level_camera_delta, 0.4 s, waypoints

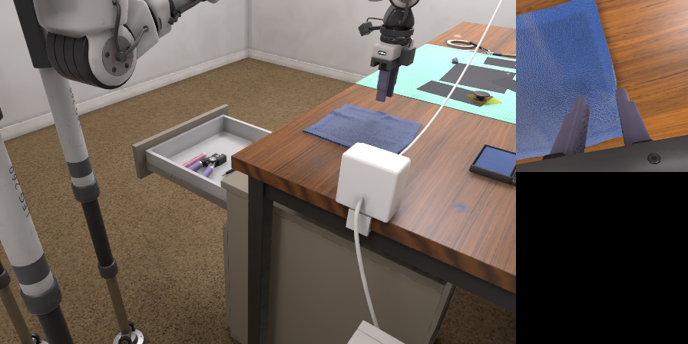R 303 345 905, 1 100 0, 64 0 77, 30. Camera 1158, 1 53 85, 100 -2 0

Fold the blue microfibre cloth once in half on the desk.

R504548519500494500500
